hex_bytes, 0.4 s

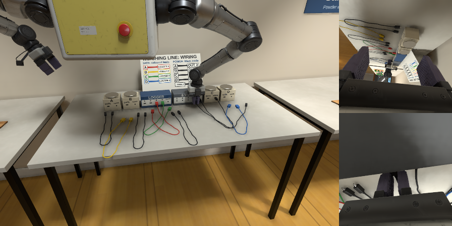R 152 491 1074, 0 100 0, 99 0 16, 12. L -575 241 940, 47 88 7, -15 0 99, 94. Base. Camera 1270, -1 47 88, 100 2 0

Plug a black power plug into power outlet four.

83A806800800800800FFF800800800800800800000800800800
